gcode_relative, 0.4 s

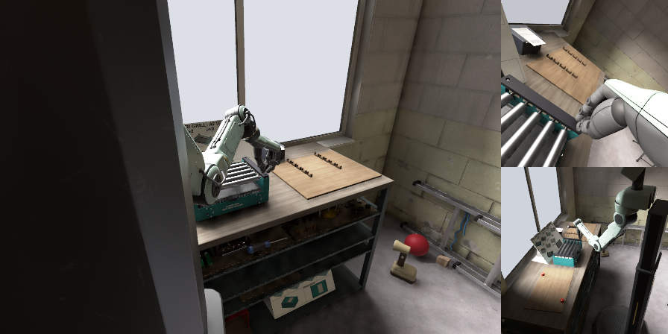R 647 -353 158, 0 1 -100, 27 -96 -1, 0, tips 20 47 149, 31 62 150, 9 64 150, -14 48 80. Base. Camera -275 -129 633, 88 -16 -44, -18 -98 -1

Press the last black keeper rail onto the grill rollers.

G91 G1 X-2.7 Y0.3 Z-4.1 A-0.2 B-0.1 C0.0 S0.1
M100 (thumb) 2.0 20.0 -8.8
M100 (index) -2.3 -10.2 -4.2
M100 (middle) -1.5 -8.8 -5.5
M100 (ring) 0.0 0.6 -2.9
